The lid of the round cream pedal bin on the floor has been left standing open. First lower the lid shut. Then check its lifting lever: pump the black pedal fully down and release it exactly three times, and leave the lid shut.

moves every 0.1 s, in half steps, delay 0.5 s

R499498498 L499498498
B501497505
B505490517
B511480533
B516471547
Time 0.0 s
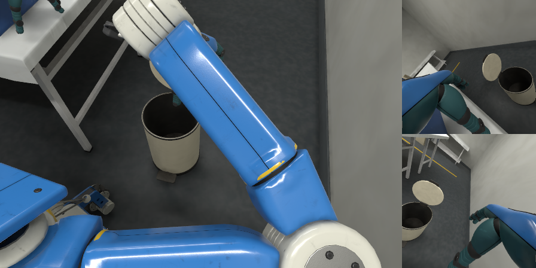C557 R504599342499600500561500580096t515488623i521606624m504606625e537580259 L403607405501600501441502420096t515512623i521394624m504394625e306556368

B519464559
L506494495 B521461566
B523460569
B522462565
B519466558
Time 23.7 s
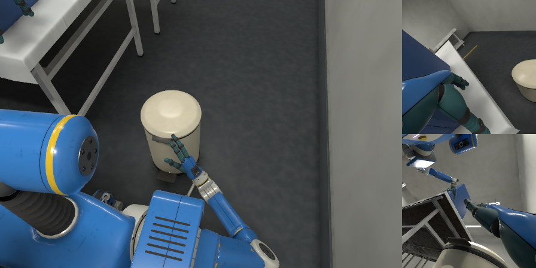C557 R481723372424503565503400507030t562600575i526641599m504649606e550712276 L390607397501600501476501403096t515512623i521394624m504394625e330600326

Rt471465493i501461497m502465457
Rt481477494
Rt490489497i500497499m500498493
Rt496498497m500499495
R499502498498500497500t498499497i500498500m500500496
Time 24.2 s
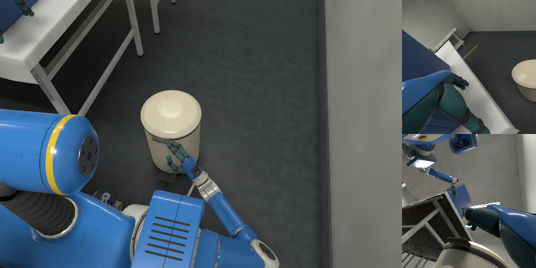C557 R481723372424503565502400507000t541568588i516562628m505551599e550712276 L390607397501600501476501403096t515512623i521394624m504394625e330600326

R496512498495498491500t499499498
R496522498495496484500
R496528498495496481500e521478517
R494534499493494478500e529470523
R493538498491494476500e526472523
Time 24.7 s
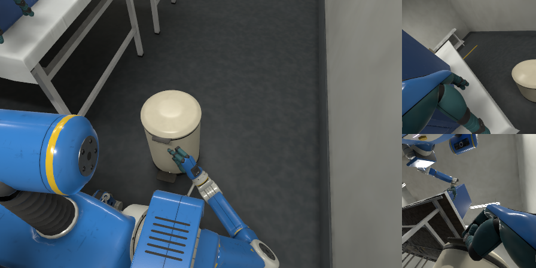C557 R481723372424504565502400508000t522545581i517549625m506543575e550711276 L390607397501600501476501403096t515512623i521394624m504394625e330600326

R493542498489494473500
R490542497489494473500
R490544500489492470500
R490550500488492469500
R491550502488492469500
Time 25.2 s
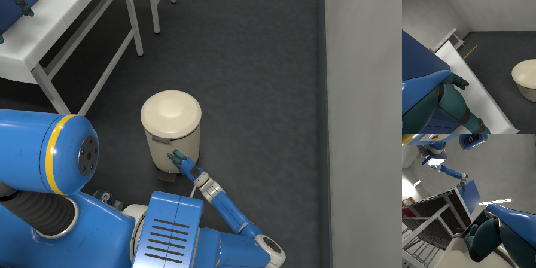C557 R480732372424521561484402513000t521544580i518547624m506544574e555706280 L390607397501600501476501403096t515512623i521394624m504394625e330600326

R488552501488492469500
R488552504487492467500
R487552505487492467500
R489554509488492466500
R489556509488492466500
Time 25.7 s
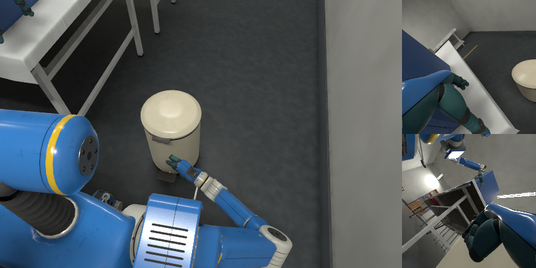C557 R478746371429546553458412521000t521544580i518547624m506544574e559701286 L390607397501600501476501403096t515512623i521394624m504394625e330600325

R487556510487492467500
R487554510488492469500
R489554509488492469500
R489554509488492469500
R487552510489494470500
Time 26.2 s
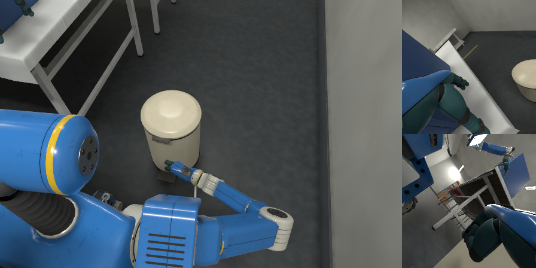C557 R475762373443570543433430525000t521544580i518546624m506544574e561695299 L390607397501600501476501403096t515512623i521394624m504394625e330600325

R487548513489494473500e469484567
R489544511490494475500e467480569
R490540513491494476500
R490538510493494478500
R492532509492496481500
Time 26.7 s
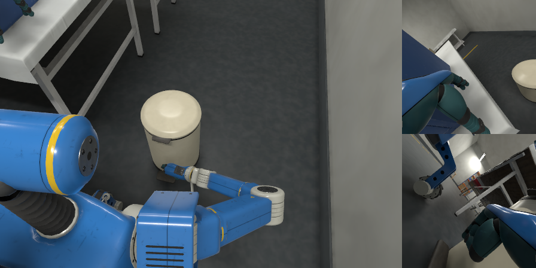C557 R473779375464588530414456526000t521544580i518546624m506544574e556691315 L390607397501600501476501403096t515512623i521394624m504394625e330600325

R495522507495498487500
R498510504
hold
hold
hold
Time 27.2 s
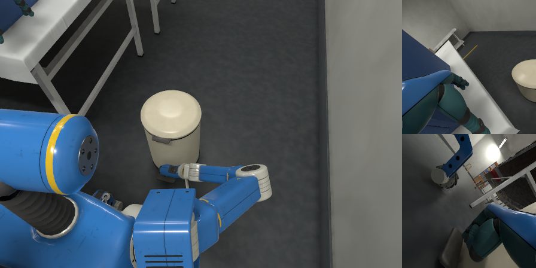C557 R471789378480595523407474524000t521544580i518546624m506544574e547688330 L390607397501600501476501403096t515512623i521394624m504394625e330600325

R500504497
R499510496
R498514497
R499514498
R500512500
R501510502
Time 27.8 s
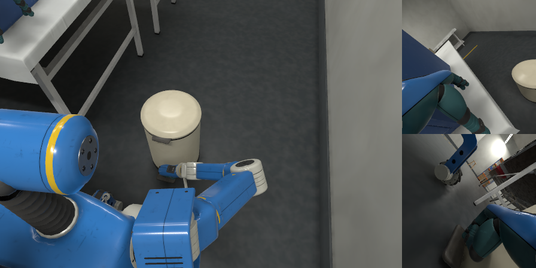C557 R471791378482596522406477525000t521544580i518546624m506544574e546688331 L390607397501600501476501403096t515512623i521394624m504394625e330600325

R500510500
R500510500
R502512499
R502516499
R502518499
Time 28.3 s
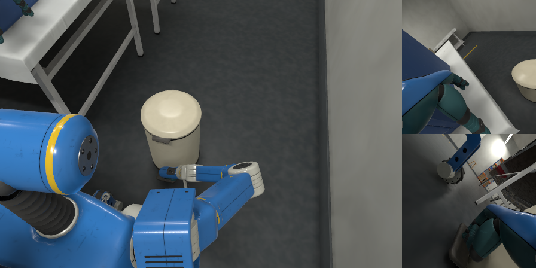C557 R471795378482596522406477524000t521544580i518546624m506544574e544691331 L390607397501600501476501403096t515512623i521394624m504394625e330600325

R503520498
R503520498
R503520498
Ri499504501
hold
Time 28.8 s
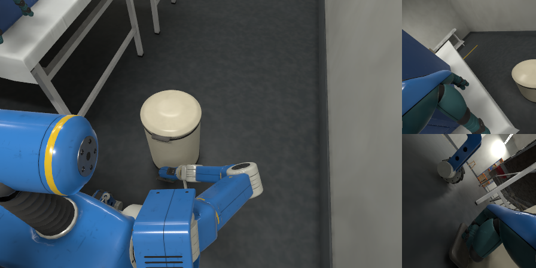C557 R470796378481596522406476524000t521544580i518545623m506544574e543692331 L390607397501600501476502403096t515512623i521394624m504394625e330600326

hold
R502510499i499505502
Ri499504501
Ri499505502
R502512499
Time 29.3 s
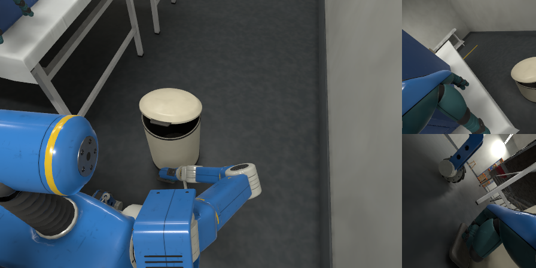C557 R471797378481596522406476524000t521544580i518545624m506544574e542693330 L390607397501600501476501403096t515512623i521394624m504394625e330600326

R502514499i499506502
R502516499
R503516498i499507502
hold
R502514499i499507502
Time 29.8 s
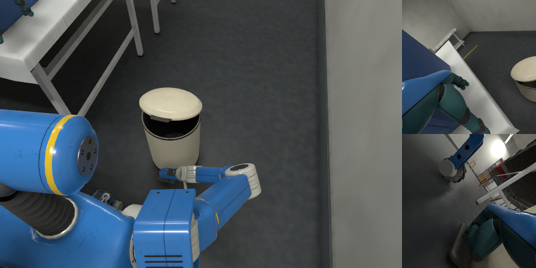C557 R471798378481596522406476524000t521544580i518545624m506544574e542694330 L390607397501600501476501403096t515512623i521394624m504394625e330600326

R499514498i498507502
R500514497i498508502
R500514497
R499512498
R499512498
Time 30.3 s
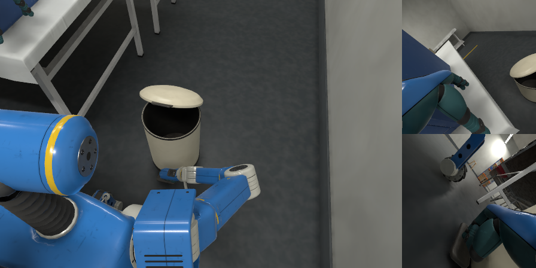C557 R471799378481596522406476524000t521544580i517547624m506544574e541694330 L390607397501600501476501403096t515512623i521394624m504394625e330600326

R499512498i498508502
R499512498
R498510497
Ri498509502
hold
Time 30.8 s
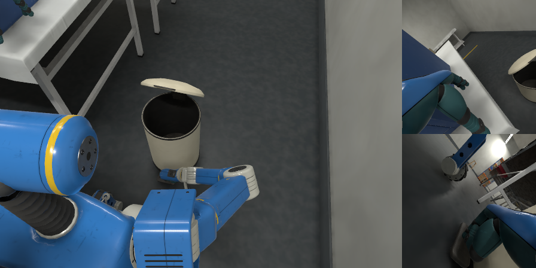C557 R471800378482596522406476524000t521544580i517547624m506544574e541695330 L390607397501600501476501403096t515512623i521394624m504394625e330600325

hold
hold
hold
R499504498
R499506498
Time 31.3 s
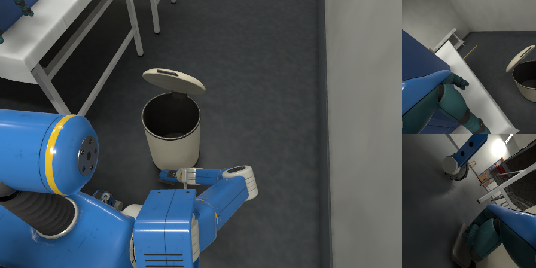C557 R471801377482596522406477524000t521544580i517549625m506544574e540696330 L390607397501600501476501403096t515512623i521394624m504394625e330600325

R500508500
hold
R500508500
hold
R500508500
hold
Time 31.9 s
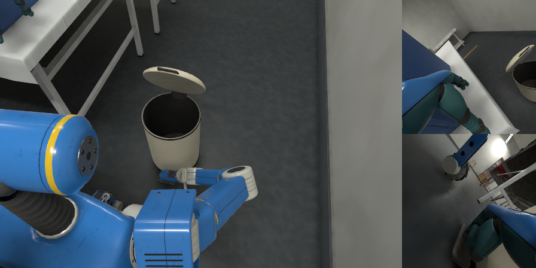C557 R471802377482596522406477524000t521544580i517549625m506544574e540697330 L390607397501600501476501403096t515512623i521394624m504394625e330600325

hold
R500510500
R500512500i498508502
Ri498509502
R502514499
hold
Ri498510502
hold
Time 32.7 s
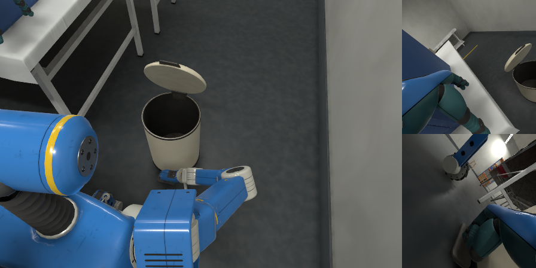C557 R471802378481596522406476524000t521544580i517548625m506544574e539697330 L390607397501600501476502403096t515512623i521394624m504394625e330600326

Ri498511502
Ri498511502
R500512500
R500508500i498511502
R502502499i498512502
R499498498
R497492500
R498488501i499507501
R501486502i499507501
R500486500
R500488500i500502500
R500488500
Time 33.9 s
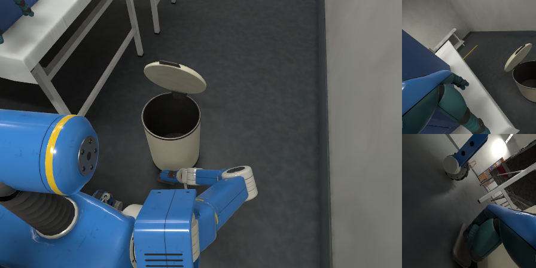C557 R471802377482596522406477524000t521544580i516555626m506544574e540696330 L390607398501600501476501403096t515512623i521394624m504394625e330600325

R500490500i500500499
R501490502i499503500
R500490500i499502500
R500490500i500502500
R500490500i500501500
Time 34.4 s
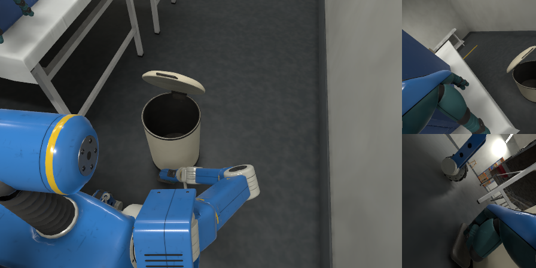C557 R471799377482596522406477525000t521544580i516555626m506544574e542694330 L390607398501600501476501403096t515512623i521394624m504394625e330600325

R500490500
R499490498
R499492498i499502500
R500494500
R502492499
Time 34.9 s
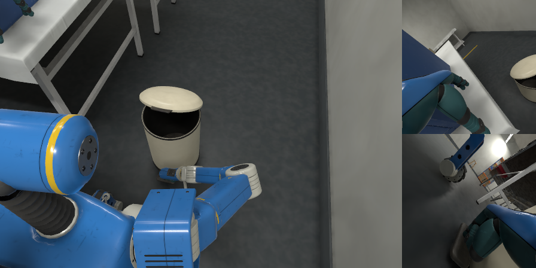C557 R471797377482596522406477525000t521544580i517551625m506544574e543693330 L390607397501600501476501403096t515512623i521394624m504394625e330600325

R502488499i499504500
R500486500i500501500
R500488500i500500501
Ri500501500
Ri500501500
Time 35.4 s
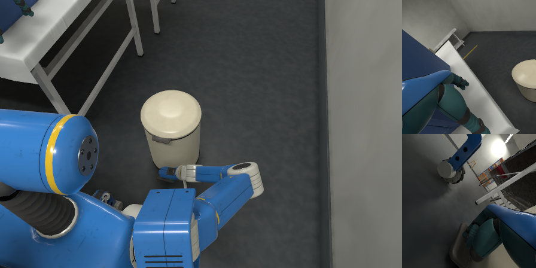C557 R471795378482596522406477525000t521544580i517549625m506544574e544691331 L390607397501600501476501403096t515512623i521394624m504394625e330600325

Ri500499500
Ri500499500
hold
R499502498
R499506498
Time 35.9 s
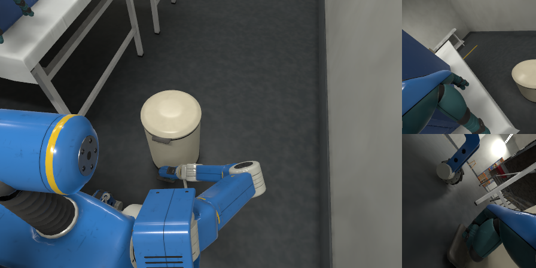C557 R471793377482596522406477525000t521544580i517548624m506544574e545690331 L390607397501600501476501403096t515512623i521394624m504394625e330600325

R500510500i500501500
R501510502
R500508500
R500508500i500502501
R502510499
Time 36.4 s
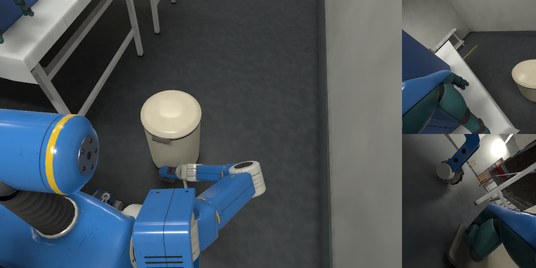C557 R471793377482596522406477525000t521544580i517547624m506544574e544691331 L390607397501600501476501403096t515512623i521394624m504394625e330600325

R503514498i499502501
R504520499i499503501
R503524500i499504501
R503524500i499505502
R504524499500500497500
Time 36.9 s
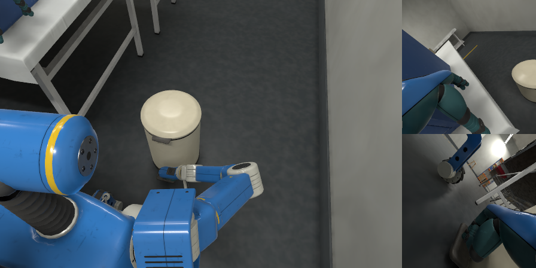C557 R470795378481596522406476524000t521544580i518545624m506544574e543692331 L390607397501600501476502403096t515512623i521394624m504394625e330600326

R504524499i499507502
R504522499
R504520499
R504520499i498509503
R503518498i498510503
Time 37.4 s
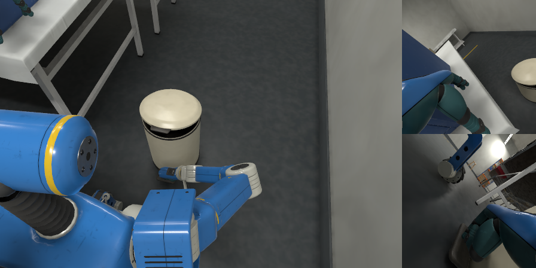C557 R470797378481596522406476524000t521544580i518545623m506544574e542693331 L390607397501600501476502403096t515512623i521394624m504394625e330600326

R502516499i499505502
R500516500i498508502
R500516500
R502514499i498508502
R502512499i498509503
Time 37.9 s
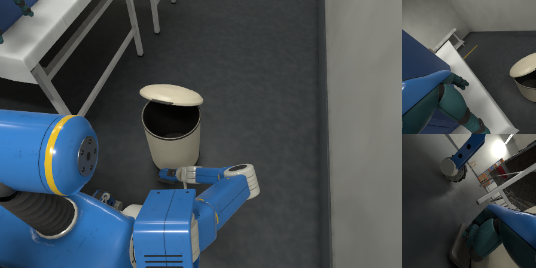C557 R471799378481596522406476524000t521544580i517547624m506544574e541695330 L390607397501600501476501403096t515512623i521394624m504394625e330600326

R499512498i499503501
R499512498i500501500
R500512500i500499499
R502512499i500498500
Ri500497499
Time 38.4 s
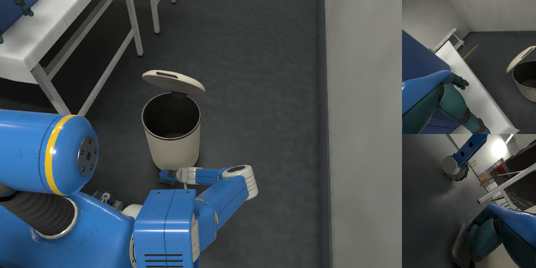C557 R471802377482596522406477524000t521544580i517550625m506544574e540696330 L390607397501600501476501403096t515512623i521394624m504394625e330600325

Ri500497499
Ri500499499
Ri501495498
Ri501494498
R505510496i501493497
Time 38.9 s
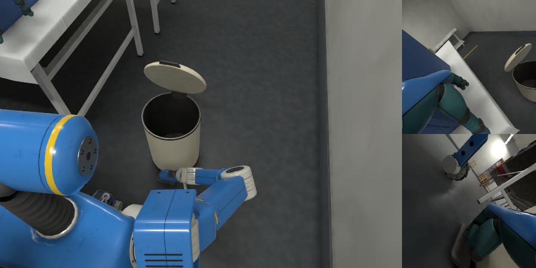C557 R470802378481596522406476524000t521544580i517549624m506544574e539697330 L390607397501600501476502403096t515512623i521394624m504394625e330600326

R505508496i500497499
R506502495i502491497
R505498496i501495498
R503492498i501492496
R501488502i501494497
R501486502
R500488500
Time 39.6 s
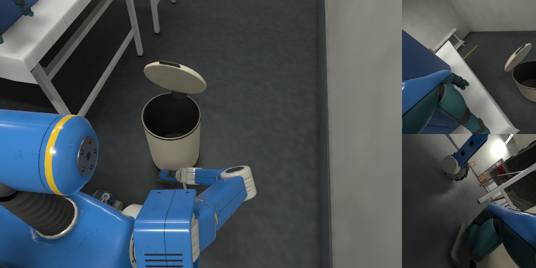C557 R470802378481596522406476524000t521544580i518546624m506544574e539697330 L390607397501600501476501403096t515512623i521394624m504394625e330600326

R502488499
R502488499
R500490500
R500492500
R500490500
